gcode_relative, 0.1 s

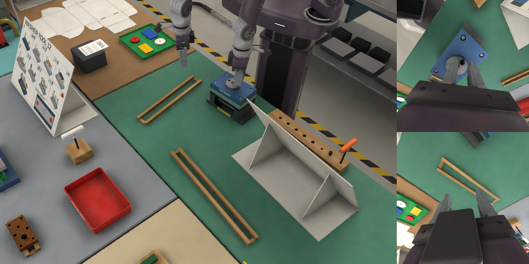R 397 -205 1031, 0 1 -100, 76 65 0, 60. L 360 31 1012, 0 0 -100, 94 35 0, 26. Base. Camera 1385 559 1974, -55 -39 -74, -57 82 0

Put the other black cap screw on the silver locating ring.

T2 G91 G1 X1.6 Y19.6 Z1.8 A0.1 B0.0 C-2.0 S25.6
